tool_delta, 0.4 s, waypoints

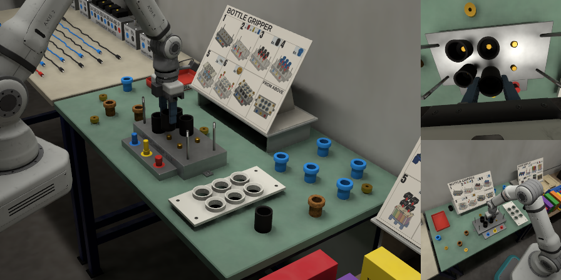R -121 783 1506, 0 100 0, 56 0 -83, 42. Base. Camera 1731, 0 50 87, 100 -1 0

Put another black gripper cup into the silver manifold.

R500500513500501500490 B500500500
